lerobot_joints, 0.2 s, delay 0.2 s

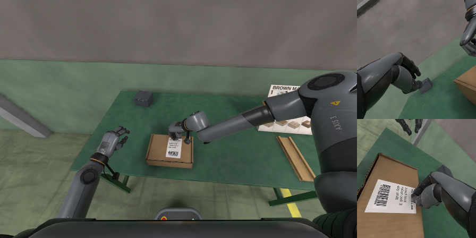R joints 88 49 -118 113 29 -18 66, 486 16 96, 0 0 -100, 50 87 0, 0, tips 16 43 123, 24 51 125, 6 48 123, -14 43 56. L joints -39 18 1 138 70 -15 -51, 455 258 173, 77 -20 -61, -59 15 -79, 13, tips 17 -32 123, 25 -61 124, 6 -62 124, -13 -40 67. Torso joints 765. Base. Head 0 49. Camera 128 -1 667, 66 0 -75, 0 -100 0
{"right_j1.pos": 87.6, "right_j2.pos": 49.4, "right_j3.pos": -117.8, "right_j4.pos": 113.2, "right_j5.pos": 28.9, "right_j6.pos": -18.3, "right_j7.pos": 66.2, "right_grip.pos": 0, "right_thumb_x.pos": 16.3, "right_thumb_y.pos": 43.3, "right_thumb_z.pos": 122.6, "right_index_x.pos": 23.8, "right_index_y.pos": 51.1, "right_index_z.pos": 124.5, "right_middle_x.pos": 5.6, "right_middle_y.pos": 47.9, "right_middle_z.pos": 123.0, "right_ring_x.pos": -13.6, "right_ring_y.pos": 42.8, "right_ring_z.pos": 56.3, "left_j1.pos": -38.9, "left_j2.pos": 17.6, "left_j3.pos": 1.0, "left_j4.pos": 138.3, "left_j5.pos": 69.8, "left_j6.pos": -15.4, "left_j7.pos": -50.5, "left_grip.pos": 13, "left_thumb_x.pos": 16.6, "left_thumb_y.pos": -32.2, "left_thumb_z.pos": 123.2, "left_index_x.pos": 24.8, "left_index_y.pos": -61.3, "left_index_z.pos": 124.4, "left_middle_x.pos": 5.6, "left_middle_y.pos": -61.6, "left_middle_z.pos": 124.1, "left_ring_x.pos": -13.1, "left_ring_y.pos": -40.1, "left_ring_z.pos": 66.8, "t1.pos": 764.8, "forward.pos": 0.0, "left.pos": 0.0, "turn_left.pos": 0.0, "pan.pos": -0.1, "tilt.pos": 48.8}

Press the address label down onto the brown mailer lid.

{"right_j1.pos": 87.7, "right_j2.pos": 49.3, "right_j3.pos": -117.9, "right_j4.pos": 113.0, "right_j5.pos": 29.1, "right_j6.pos": -18.3, "right_j7.pos": 66.2, "right_grip.pos": 0, "right_thumb_x.pos": 20.5, "right_thumb_y.pos": 65.8, "right_thumb_z.pos": 112.0, "right_index_x.pos": 22.8, "right_index_y.pos": 38.2, "right_index_z.pos": 118.7, "right_middle_x.pos": 5.6, "right_middle_y.pos": 39.8, "right_middle_z.pos": 118.3, "right_ring_x.pos": -13.4, "right_ring_y.pos": 42.3, "right_ring_z.pos": 56.7, "left_j1.pos": -37.5, "left_j2.pos": 17.9, "left_j3.pos": 2.2, "left_j4.pos": 137.3, "left_j5.pos": 69.3, "left_j6.pos": -16.3, "left_j7.pos": -49.2, "left_grip.pos": 13, "left_thumb_x.pos": 16.7, "left_thumb_y.pos": -32.2, "left_thumb_z.pos": 123.2, "left_index_x.pos": 24.7, "left_index_y.pos": -61.2, "left_index_z.pos": 124.4, "left_middle_x.pos": 5.6, "left_middle_y.pos": -61.6, "left_middle_z.pos": 124.1, "left_ring_x.pos": -13.2, "left_ring_y.pos": -40.2, "left_ring_z.pos": 66.3, "t1.pos": 764.7, "forward.pos": 0.0, "left.pos": 0.0, "turn_left.pos": 0.0, "pan.pos": -0.3, "tilt.pos": 48.9}
